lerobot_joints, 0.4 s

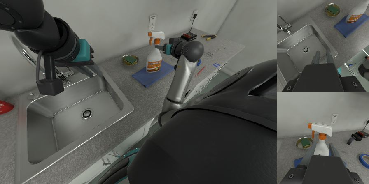R joints 13 5 48 133 -157 81 160, 402 -449 226, 87 -34 -35, -36 -93 1, 46. L joints 103 21 -83 123 80 -84 73, 350 -65 263, 39 -25 -89, -51 -86 1, 22. Torso joints 347. Camera 70 -43 478, 48 -36 -80, -59 -80 0
{"right_j1.pos": 12.8, "right_j2.pos": 5.0, "right_j3.pos": 48.3, "right_j4.pos": 133.2, "right_j5.pos": -157.3, "right_j6.pos": 81.5, "right_j7.pos": 159.7, "right_grip.pos": 58, "left_j1.pos": 102.8, "left_j2.pos": 21.0, "left_j3.pos": -83.3, "left_j4.pos": 122.6, "left_j5.pos": 80.5, "left_j6.pos": -83.8, "left_j7.pos": 72.9, "left_grip.pos": 27, "t1.pos": 346.7}

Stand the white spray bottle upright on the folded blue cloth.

{"right_j1.pos": 9.5, "right_j2.pos": 7.4, "right_j3.pos": 57.4, "right_j4.pos": 139.5, "right_j5.pos": -148.2, "right_j6.pos": 88.6, "right_j7.pos": 159.8, "right_grip.pos": 58, "left_j1.pos": 102.8, "left_j2.pos": 21.1, "left_j3.pos": -83.3, "left_j4.pos": 122.5, "left_j5.pos": 80.5, "left_j6.pos": -83.7, "left_j7.pos": 72.8, "left_grip.pos": 27, "t1.pos": 346.7}
